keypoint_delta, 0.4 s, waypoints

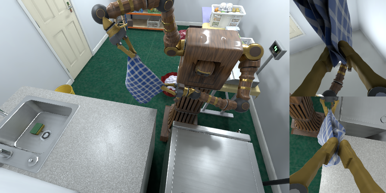R -76 390 566, 56 80 -19, -31 -1 -95, 2. L 90 619 548, -96 -25 12, -11 -5 -99, 4. Camera 1796, -3 79 61, 100 4 0

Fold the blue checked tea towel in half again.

R443525537526472472526472481 L504440503491553503494553511
